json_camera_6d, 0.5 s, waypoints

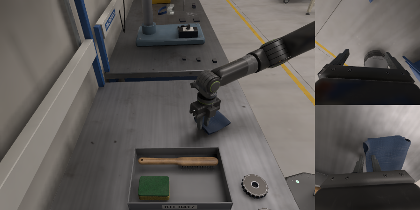R 186 80 868, 4 77 64, 88 -33 35, 24. L 627 489 298, 5 76 65, -69 -44 57, 110. Camera 1547, -5 -76 -65
{"right": {"position": [0.186, 0.080, 0.868], "rotation": [-0.480, -0.545, 0.688, 0.877, -0.334, 0.347], "gripper": 0.024}, "left": {"position": [0.627, 0.489, 0.298], "rotation": [-0.720, 0.478, -0.503, -0.692, -0.437, 0.575], "gripper": 0.110}}

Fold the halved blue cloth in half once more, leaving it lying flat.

{"right": {"position": [0.176, 0.084, 0.864], "rotation": [-0.480, -0.544, 0.688, 0.877, -0.304, 0.371], "gripper": 0.040}, "left": {"position": [0.626, 0.489, 0.298], "rotation": [-0.720, 0.478, -0.503, -0.692, -0.437, 0.575], "gripper": 0.110}}
